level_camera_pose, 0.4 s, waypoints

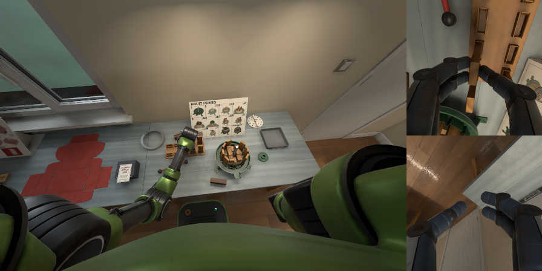R 683 636 119, 10 98 15, -83 0 56, 19, tips 0 -19 145, 12 18 146, -12 18 146. L -77 834 413, 1 99 -11, -11 11 99, 7, tips 0 13 145, 12 -12 147, -12 -12 146. Base. Head -6 59. Camera 950, 0 86 51, 100 0 0
R671659280510598515417500556019t500500500i500500500m500500500 L481709353501599489489511599007t500500500i500500500m500500500 B500500500 E500500

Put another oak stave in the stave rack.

L481707353501599489489511599017t500504500i500496500m500495500
